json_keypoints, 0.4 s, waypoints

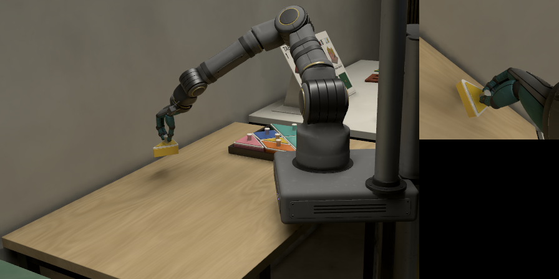R 480 -293 925, 3 -7 -100, 74 -67 7, 7, tips 13 30 105, 18 50 105, 4 48 105. Base. Camera 258 1471 1497, 5 -95 -31, -100 -4 -4
{"arm": {"points": [476.5, -284.4, 1045.1, 470.1, -283.9, 924.5, 489.9, -301.7, 926.4], "thumb": [12.9, 29.8, 104.6], "index": [17.7, 50.3, 105.2], "middle": [3.5, 47.9, 105.1]}, "base": [0.0, 0.0, 0.000]}

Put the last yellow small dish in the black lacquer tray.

{"arm": {"points": [361.1, -413.3, 1044.7, 357.2, -414.8, 924.4, 371.1, -429.1, 925.8], "thumb": [13.7, 40.3, 101.4], "index": [17.2, 43.4, 103.0], "middle": [4.2, 43.9, 103.3]}, "base": [0.1, -0.1, 0.000]}
